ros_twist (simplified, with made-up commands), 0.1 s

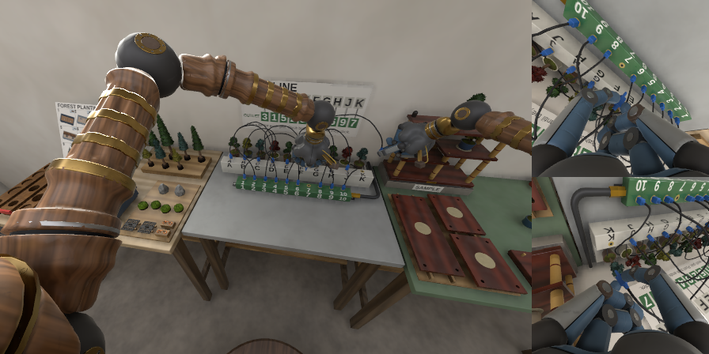R 864 -354 205, 43 42 -80, 57 56 60, 0, tips 0 33 125, 15 2 175, 0 -27 67, -14 2 175. L 776 -52 171, 37 1 -93, -93 3 -37, 0, tips 0 -33 125, 15 1 177, 0 27 67, -13 0 175. Base. Camera 119 10 700, 72 12 -68, 16 -99 0

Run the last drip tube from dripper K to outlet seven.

right_twist: {linear: {x: -0.046, y: -0.028, z: -0.137}, angular: {x: 0.28, y: -0.22, z: 0.00}}
right_gripper: {position: 0.000}
right_thumb: {thumb_x: 0.000, thumb_y: 0.000, thumb_z: 0.000}
right_index: {index_x: 0.000, index_y: 0.000, index_z: 0.000}
right_middle: {middle_x: 0.000, middle_y: 0.000, middle_z: 0.000}
right_ring: {ring_x: 0.000, ring_y: 0.000, ring_z: 0.000}
left_twist: {linear: {x: -0.040, y: -0.045, z: -0.131}, angular: {x: -0.04, y: -0.81, z: 0.00}}
left_gripper: {position: 0.000}
left_thumb: {thumb_x: 0.000, thumb_y: 0.000, thumb_z: 0.000}
left_index: {index_x: 0.000, index_y: 0.000, index_z: 0.000}
left_middle: {middle_x: 0.000, middle_y: 0.000, middle_z: 0.000}
left_ring: {ring_x: 0.000, ring_y: 0.000, ring_z: 0.000}
cmd_vel: {linear: {x: 0.000, y: 0.000}, angular: {z: 0.00}}
